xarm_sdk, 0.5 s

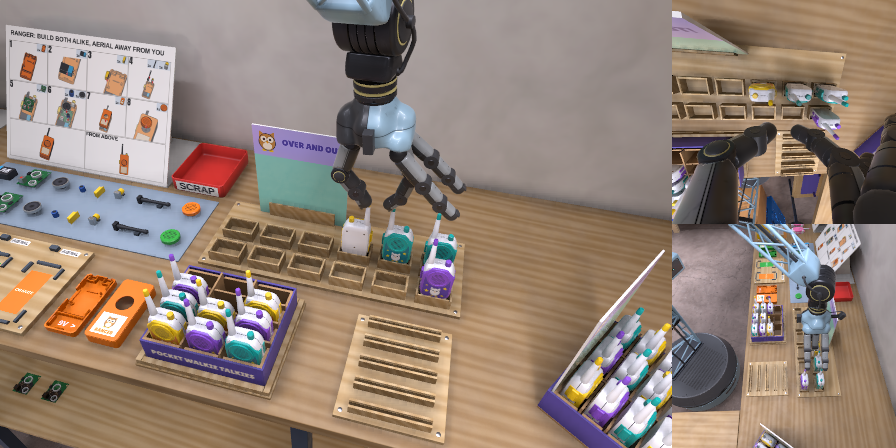R 834 162 177, 4 -10 -99, 46 -88 11, 18, tips 0 -22 176, 30 125 157, 0 19 178, -30 118 163. Camera 341 -167 650, 57 48 -67, 66 -75 3
arm.set_servo_cartesian([834.2, 161.6, 177.1, 173.7, 0.6, 27.7])
arm.set_gripper_position(100)
arm.move_thumb(0.0, -22.0, 175.7)
arm.move_index(30.3, 125.0, 156.6)
arm.move_middle(0.0, 19.2, 178.2)
arm.move_ring(-30.3, 118.0, 162.8)

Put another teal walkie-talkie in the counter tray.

arm.set_servo_cartesian([873.7, 150.9, 144.8, 173.9, 0.1, 27.7])
arm.move_thumb(0.0, -22.1, 175.6)
arm.move_index(30.3, 125.5, 156.6)
arm.move_ring(-30.3, 124.6, 157.3)
